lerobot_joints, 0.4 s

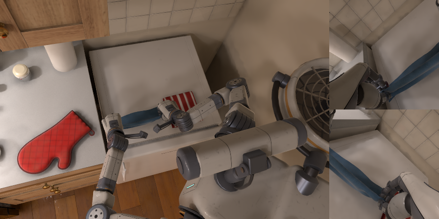R joints 7 57 -51 137 1 -96 99, 310 -226 66, 1 0 -100, 80 -60 1, 0, tips 16 42 122, 21 57 125, 4 55 124, -12 53 122, -28 55 109. L joints 59 20 -89 90 36 -43 37, 457 -78 66, 8 -7 -99, -68 72 -11, 0, tips 15 -39 125, 22 -51 126, 4 -51 125, -13 -47 121, -28 -49 109. Torso joints 681. Camera 228 232 1252, 7 -38 -92, -86 -48 14
{"right_j1.pos": 6.9, "right_j2.pos": 57.5, "right_j3.pos": -51.2, "right_j4.pos": 137.0, "right_j5.pos": 1.0, "right_j6.pos": -96.4, "right_j7.pos": 99.4, "right_grip.pos": 0, "right_thumb_x.pos": 16.3, "right_thumb_y.pos": 42.3, "right_thumb_z.pos": 121.9, "right_index_x.pos": 20.6, "right_index_y.pos": 56.7, "right_index_z.pos": 124.8, "right_middle_x.pos": 3.8, "right_middle_y.pos": 55.2, "right_middle_z.pos": 124.1, "right_ring_x.pos": -12.1, "right_ring_y.pos": 52.8, "right_ring_z.pos": 121.5, "right_little_x.pos": -27.6, "right_little_y.pos": 54.6, "right_little_z.pos": 109.1, "left_j1.pos": 59.4, "left_j2.pos": 20.2, "left_j3.pos": -88.8, "left_j4.pos": 89.8, "left_j5.pos": 35.8, "left_j6.pos": -43.4, "left_j7.pos": 37.4, "left_grip.pos": 0, "left_thumb_x.pos": 14.8, "left_thumb_y.pos": -39.1, "left_thumb_z.pos": 124.9, "left_index_x.pos": 22.0, "left_index_y.pos": -51.0, "left_index_z.pos": 125.8, "left_middle_x.pos": 4.1, "left_middle_y.pos": -51.0, "left_middle_z.pos": 124.9, "left_ring_x.pos": -12.6, "left_ring_y.pos": -47.3, "left_ring_z.pos": 121.2, "left_little_x.pos": -28.0, "left_little_y.pos": -49.1, "left_little_z.pos": 109.3, "t1.pos": 681.4}

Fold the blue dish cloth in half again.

{"right_j1.pos": 12.4, "right_j2.pos": 65.6, "right_j3.pos": -40.8, "right_j4.pos": 138.1, "right_j5.pos": 17.3, "right_j6.pos": -93.9, "right_j7.pos": 93.9, "right_grip.pos": 1, "right_thumb_x.pos": 16.6, "right_thumb_y.pos": 48.7, "right_thumb_z.pos": 119.9, "right_index_x.pos": 20.3, "right_index_y.pos": 50.5, "right_index_z.pos": 122.7, "right_middle_x.pos": 3.9, "right_middle_y.pos": 53.8, "right_middle_z.pos": 123.5, "right_ring_x.pos": -12.1, "right_ring_y.pos": 51.8, "right_ring_z.pos": 121.5, "right_little_x.pos": -27.6, "right_little_y.pos": 53.6, "right_little_z.pos": 109.1, "left_j1.pos": 63.7, "left_j2.pos": 15.2, "left_j3.pos": -85.4, "left_j4.pos": 85.1, "left_j5.pos": 39.1, "left_j6.pos": -42.5, "left_j7.pos": 35.4, "left_grip.pos": 0, "left_thumb_x.pos": 16.1, "left_thumb_y.pos": -56.1, "left_thumb_z.pos": 118.2, "left_index_x.pos": 20.2, "left_index_y.pos": -40.3, "left_index_z.pos": 121.5, "left_middle_x.pos": 4.4, "left_middle_y.pos": -47.9, "left_middle_z.pos": 123.3, "left_ring_x.pos": -12.6, "left_ring_y.pos": -47.1, "left_ring_z.pos": 121.2, "left_little_x.pos": -27.9, "left_little_y.pos": -49.0, "left_little_z.pos": 109.3, "t1.pos": 681.5}
